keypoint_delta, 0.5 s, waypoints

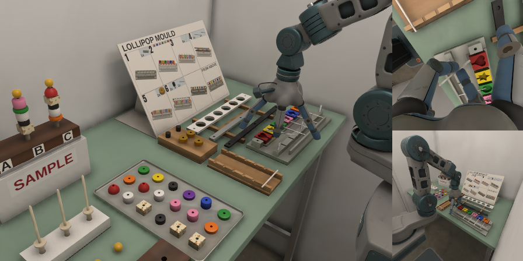R 254 505 845, -1 100 -3, 26 3 97, 0, tips 0 -9 158, 98 0 156, 0 9 158, -109 0 150. Base. Camera 1434, 2 52 85, 100 -4 0

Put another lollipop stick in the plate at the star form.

R524502537491500512503499506t500506497i500500500m500490494r500500500 B500500500
